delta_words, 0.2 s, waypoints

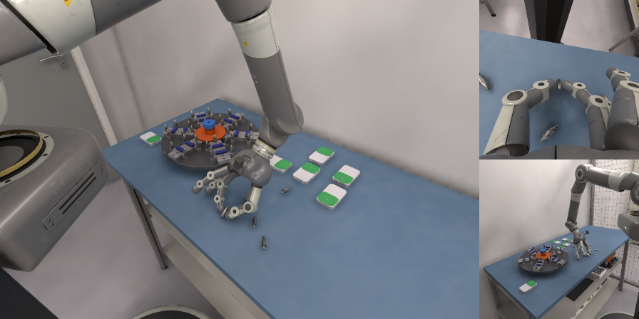R -59 530 475, -56 73 -39, -71 -17 69, 10, tips 0 -18 175, 30 94 176, 0 15 178, -30 95 176. Base. Camera 556, -3 61 79, 100 5 0

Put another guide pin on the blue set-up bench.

R up 1 open 9t500494499i500504498m500506499r500505498
